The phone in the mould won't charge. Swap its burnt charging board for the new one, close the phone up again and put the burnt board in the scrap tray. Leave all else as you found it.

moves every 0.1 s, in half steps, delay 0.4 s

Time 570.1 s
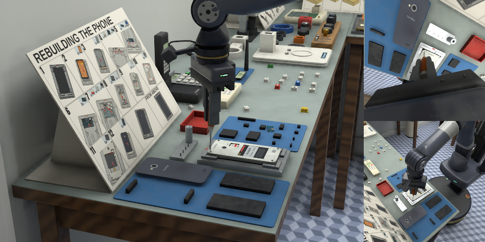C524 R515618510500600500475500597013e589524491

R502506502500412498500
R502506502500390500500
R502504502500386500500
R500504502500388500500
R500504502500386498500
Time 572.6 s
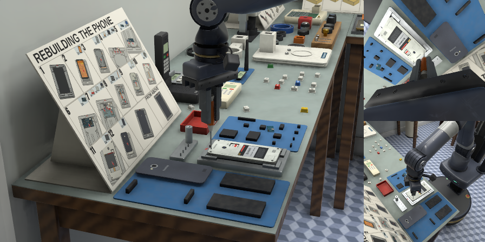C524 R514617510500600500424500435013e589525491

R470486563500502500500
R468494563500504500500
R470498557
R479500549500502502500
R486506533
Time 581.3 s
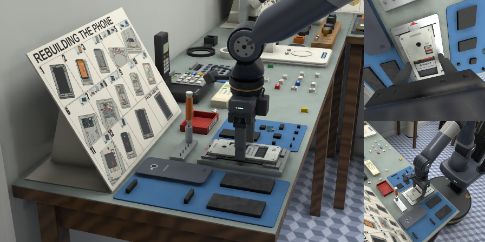C524 R532635510500600500534500594069e594522492

R502496500
R502494502
hold
R502498500
hold
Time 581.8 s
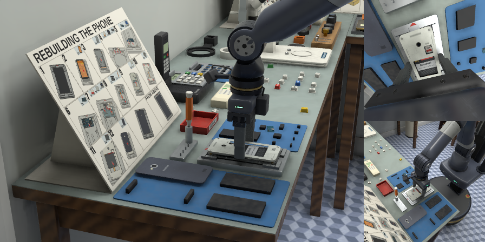C524 R532635510500600500535500594069e594522492

hold
R500486492
R500474478
R498480447
R497492421
R496500409
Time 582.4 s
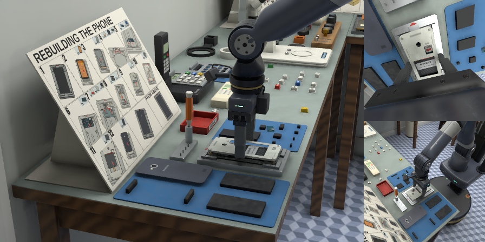C524 R532634510500600500535500594069e595521492

R497502413
R497514431
R498524449
R498532472
R500530490
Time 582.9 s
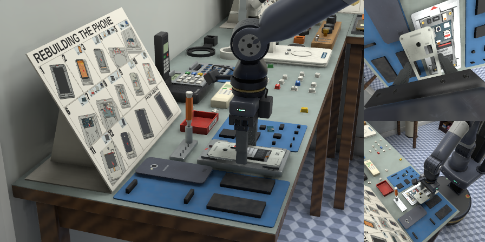C524 R531631495500600501535499594069e597520485

R502522500
R502510502
R502504502
R500502502500500500514
R500500500500500500509
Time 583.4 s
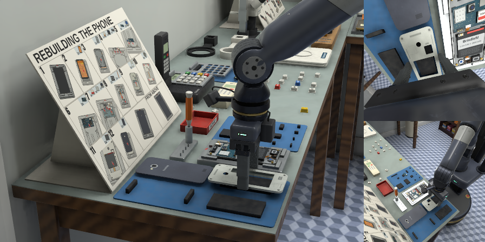C524 R531637483500600500535499594069e593521481

hold
hold
hold
hold
R500498502
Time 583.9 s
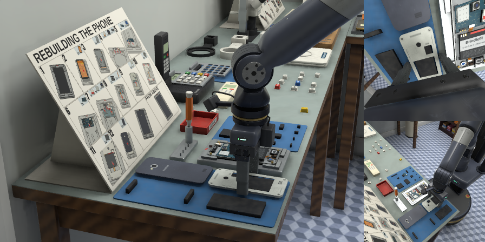C524 R531639483500600500535500594078e592522481

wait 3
R503478504
R504460509500500500494
R506460531
R511470555500500500489
R517484574
R522496579500502500496
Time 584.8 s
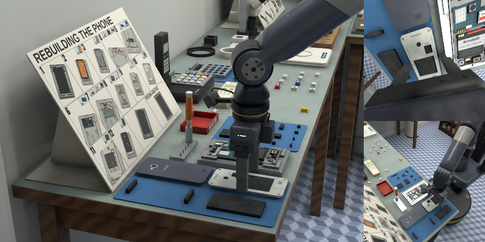C524 R531636483500600500535500594078e593521481

R521500575
R518500562
R513506544
R509512527
R505512513
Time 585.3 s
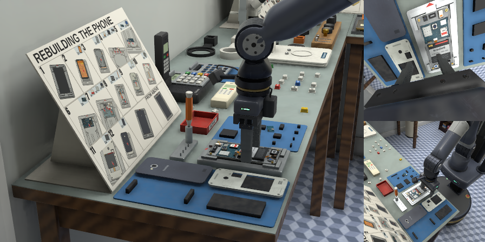C524 R534631500500600500536500593062e599519486

R503508505500500500503
hold
hold
R502500500500500500495
hold
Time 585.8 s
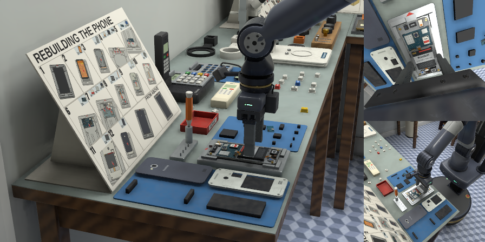C524 R537633509500600500536500593062e598520491

R500498500
R500498500
hold
hold
R502502500
R502506500
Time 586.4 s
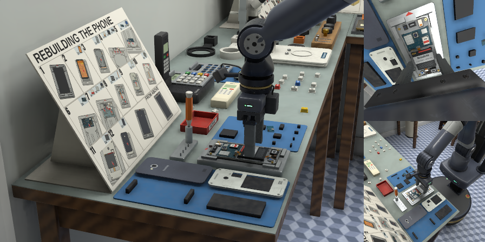C524 R537633509500600500536500593060e598520491

R502508500
R502508502
R502506502
R502504500
hold
hold
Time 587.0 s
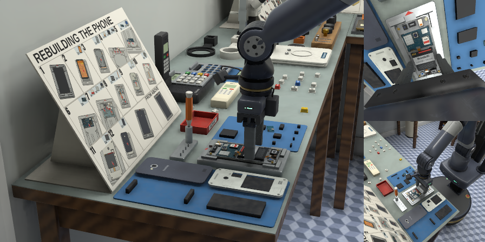C524 R537635509500600500536500593060e597520491

R502498502500500500494
hold
R500500500500500500494
R500500500500500500494
R500500500500500502494
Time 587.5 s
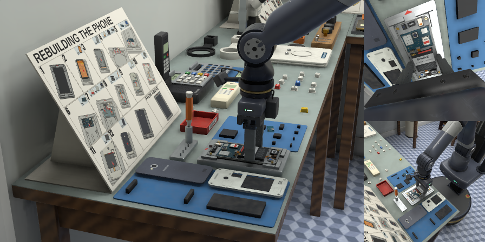C524 R537636509500600500536500593060e597520491

hold
R502500500500498500494
R502500500500494500500
R504500499500492500500
R504498499500492500500
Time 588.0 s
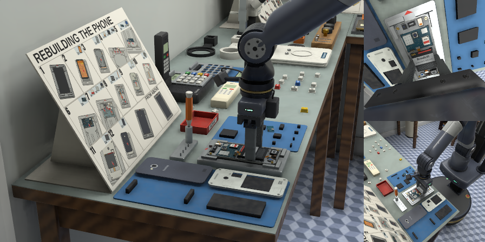C524 R537636509500600500536500593051e597520491

hold
R504496499
R502494502
R504492501
R504490499
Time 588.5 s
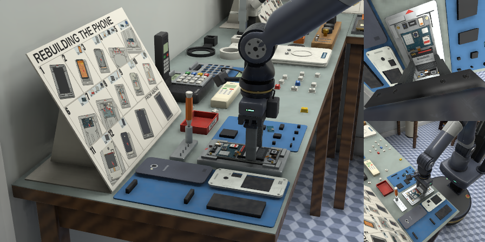C524 R537636509500600500533500594051e597520491

R502488500500500500500
R500488502500504498500
R498490502500506500500
R498492502500504500500
hold
hold
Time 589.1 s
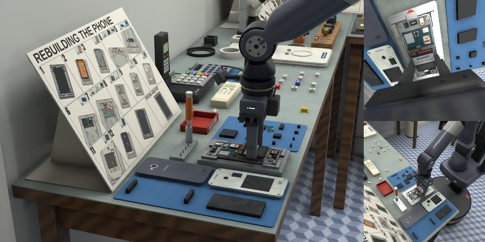C524 R537634509500600500533500594051e598520491

hold
R497490484
R491482463
R483486436
R475496415
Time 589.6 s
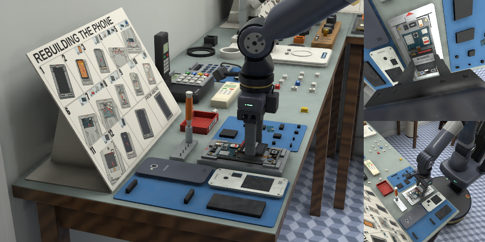C524 R537633509500600500535500594051e598520491

R470500402
R469500396
R472496398
R474498399
R476504411498498500500
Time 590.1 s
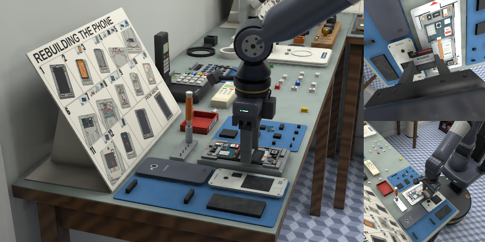C524 R532631493500600501535499594051e598519485

R480514429
R488524458
R494530481
R499524496
R502512502
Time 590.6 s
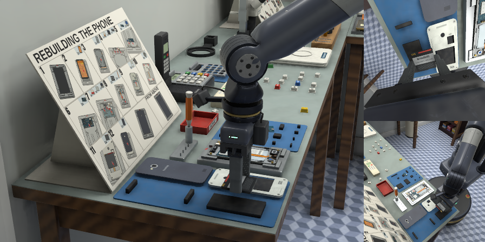C524 R525631467500600501535499594051e593522475

R502504502
R502502502500500500514
R500500502500500500509
R501500504
hold
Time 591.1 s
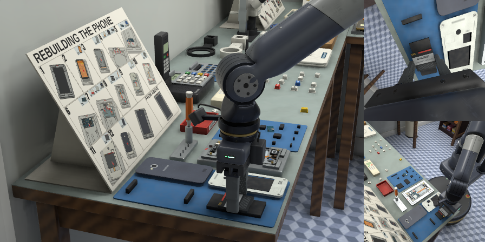C524 R523637463500600500535500594051e588525472

hold
R502498500
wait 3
R505476507
R510456518500492500494
R522460540500464502500
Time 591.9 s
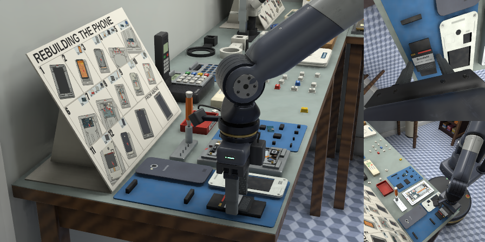C524 R523638463500600500535500594060e588525472

R535480562500436500500
R541492575500422500494
R541496575500422500500
R542498577500420500494
R542500579502420500500
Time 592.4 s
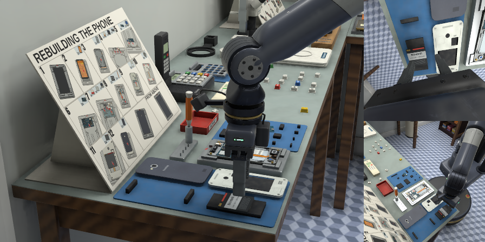C524 R527631469500600500517500599054e593522475

R545502581502420500494
R545502581500422500500
R541498575500426500494
R538498566502432500500
R528506549502450500494
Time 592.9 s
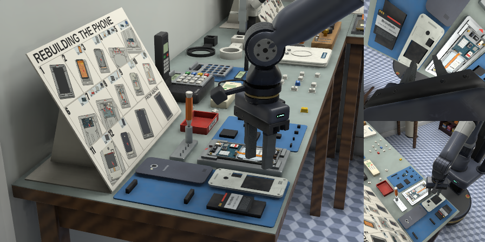C524 R538631490500600500446500584038e601518482

R517516533502468500500
R507514517502484500500
R503508505
hold
hold
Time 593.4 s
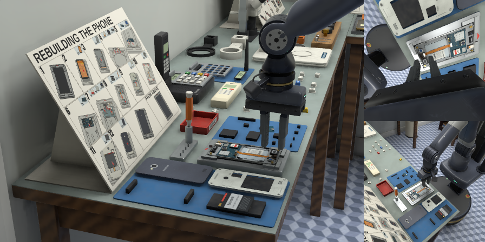C524 R547632507500600499408500540024e607516488

R502500500500500500503
hold
hold
R500500500500500500495
hold
hold
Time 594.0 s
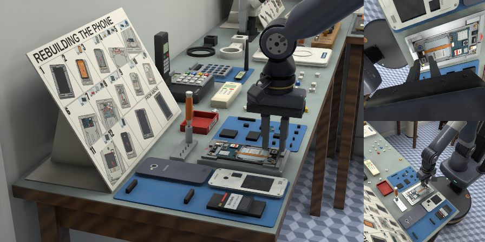C524 R547633509500600500407500536024e605517489

hold
R504502501
R504506501
R504506501
R502506502
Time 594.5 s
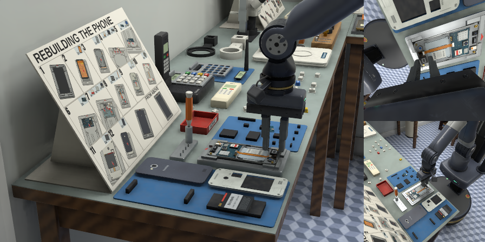C524 R547634509500600500407500536022e605517489

R500506502
R500506500
hold
hold
R502500500500500500494
